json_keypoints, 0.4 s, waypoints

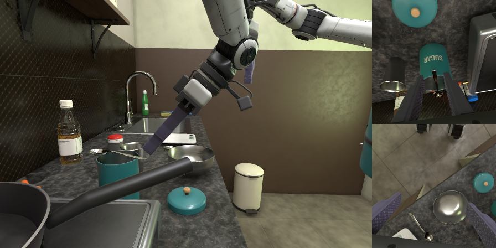R 440 8 298, 0 0 -100, 0 100 0, 128. L 464 294 150, 50 41 -76, -63 78 0, 38. Camera 125 527 281, 70 -68 -20, -70 -72 2
{"right": {"points": [440.1, 7.4, 418.2, 440.2, -66.5, 298.1, 440.1, 81.5, 298.3]}, "left": {"points": [403.8, 245.2, 242.1, 445.5, 316.7, 150.5, 482.1, 271.4, 150.4]}}

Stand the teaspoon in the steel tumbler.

{"right": {"points": [440.2, 7.6, 418.0, 440.2, -66.3, 298.0, 440.1, 81.7, 298.1]}, "left": {"points": [419.5, 258.8, 211.9, 461.3, 330.2, 120.2, 497.9, 285.0, 120.1]}}
